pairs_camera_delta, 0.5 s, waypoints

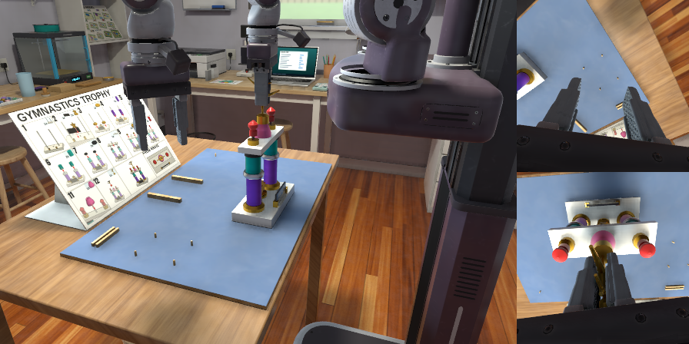R 10 -166 846, 0 91 41, -22 40 -89, 13. L -157 -55 611, 0 92 40, -90 17 -39, 53. Base. Camera 471, 0 -92 -40

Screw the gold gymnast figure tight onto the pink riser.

R: position x=-1 y=+0 z=+0 rotation rx=-0.3 ry=+42.3 rz=+19.0 grip=-13 | L: position x=+0 y=+0 z=+0 rotation rx=-0.1 ry=+0.0 rz=+0.1 | base forward=+0 left=+0 turn_left=+0.0
